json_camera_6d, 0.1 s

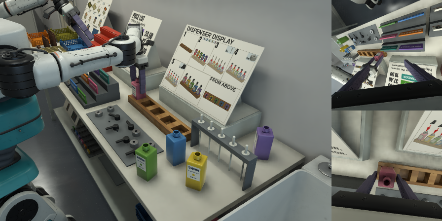R -127 -106 1240, 1 86 51, 55 42 -72, 70. L -355 -326 1245, 60 78 20, -32 0 95, 128. Base. Camera 1445, 0 -86 -51
{"right": {"position": [-0.127, -0.106, 1.240], "rotation": [0.834, -0.292, 0.469, 0.552, 0.422, -0.719], "gripper": 0.070}, "left": {"position": [-0.355, -0.326, 1.245], "rotation": [-0.735, 0.630, -0.250, -0.323, -0.002, 0.946], "gripper": 0.128}, "base": [0.000, 0.000, 0.000]}

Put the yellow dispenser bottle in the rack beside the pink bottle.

{"right": {"position": [-0.127, -0.111, 1.237], "rotation": [0.833, -0.292, 0.470, 0.554, 0.422, -0.718], "gripper": 0.070}, "left": {"position": [-0.355, -0.326, 1.245], "rotation": [-0.735, 0.630, -0.250, -0.323, -0.002, 0.946], "gripper": 0.128}, "base": [0.000, 0.000, 0.000]}
